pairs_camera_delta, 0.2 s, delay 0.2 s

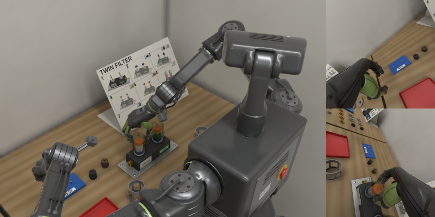R -91 109 1318, -1 78 62, -100 1 -3, 42, tips 15 18 124, 24 76 125, 6 75 125, -10 40 63, -21 39 57. L -316 221 1066, -1 78 62, 72 44 -54, 35, tips 15 -22 124, 24 -72 125, 7 -72 126, -10 -40 66, -21 -39 60. Base. Camera 1862, 1 -78 -62

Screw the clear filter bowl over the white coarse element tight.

R: position x=+0 y=+1 z=-1 rotation rx=-0.2 ry=+25.9 rz=+20.4 grip=-15 thumb thumb_x=+1 thumb_y=+17 thumb_z=-3 index index_x=-1 index_y=-12 index_z=-2 middle middle_x=+0 middle_y=-11 middle_z=-2 ring ring_x=+0 ring_y=+0 ring_z=-4 little little_x=+0 little_y=+0 little_z=-3 | L: position x=+0 y=+0 z=+0 grip=+1 thumb thumb_x=+0 thumb_y=+0 thumb_z=+0 index index_x=+0 index_y=+0 index_z=+0 ring ring_x=+0 ring_y=+0 ring_z=+0 little little_x=+0 little_y=+0 little_z=-1 | base forward=+0 left=+0 turn_left=+0.0
